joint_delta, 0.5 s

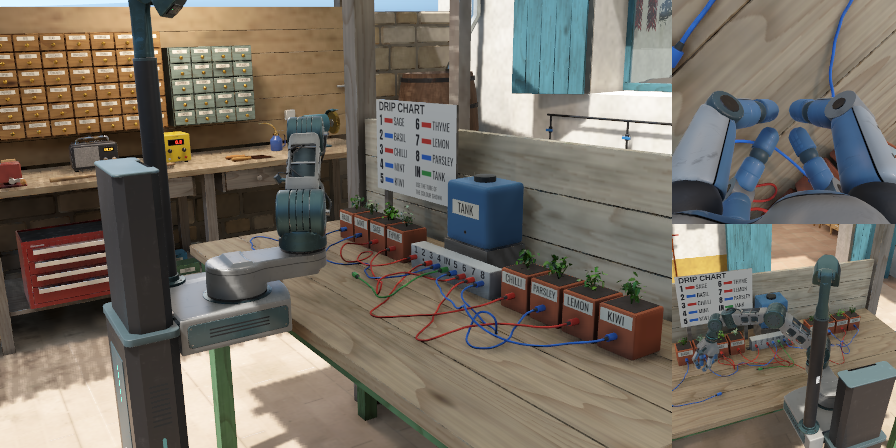R joints 5 -64 46 64 -10 53 61, 480 497 949, 6 30 -95, 99 11 9, 22, tips 0 -21 158, 21 0 158, 0 21 157, -21 0 158. Torso joints 593. Base. Camera -435 -1427 1466, 45 86 -24, 88 -48 -3

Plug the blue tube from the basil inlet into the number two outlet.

R436487437559577634816500t500500500i500500500m500500500r499500500 B500500500
